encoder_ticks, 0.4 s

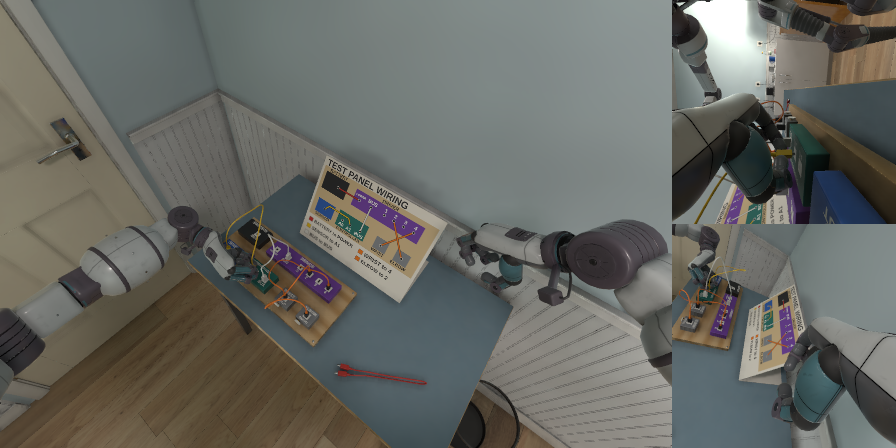R joints 124 82 -110 116 96 -49 -9, 601 -378 341, 1 0 -100, 77 64 1, 10, tips 24 36 133, 26 80 135, 9 54 93. L joints 53 43 -51 74 128 -80 -156, 653 172 62, 32 -75 -57, 83 51 -20, 0, tips 22 -44 133, 28 -67 135, 9 -56 78. Torso joints 523. Base. Camera 233 -125 910, 60 9 -80, 18 -98 3
3459,2982,791,3367,3136,1489,1949,10,24,36,133,26,80,135,9,54,93,2654,2536,1473,2889,3499,1135,268,0,22,-44,133,28,-67,135,9,-56,78,523,0,0,2048

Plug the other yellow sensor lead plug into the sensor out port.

3460,2980,792,3365,3137,1489,1949,11,24,36,133,26,80,135,9,54,94,2652,2528,1473,2875,3495,1132,258,0,27,-64,123,32,-48,124,9,-56,78,522,0,0,2048
